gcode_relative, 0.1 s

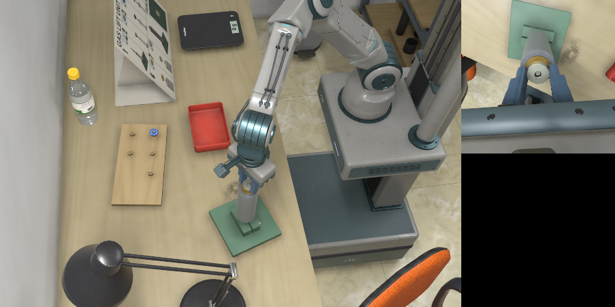R 476 332 227, 1 -1 -100, 59 -81 1, 28. Camera 625 968 1341, -9 -54 -83, -99 13 2

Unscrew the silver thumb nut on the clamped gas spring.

G91 G1 X0.0 Y0.4 Z0.0 A-0.1 B0.2 C-0.2 S43.1
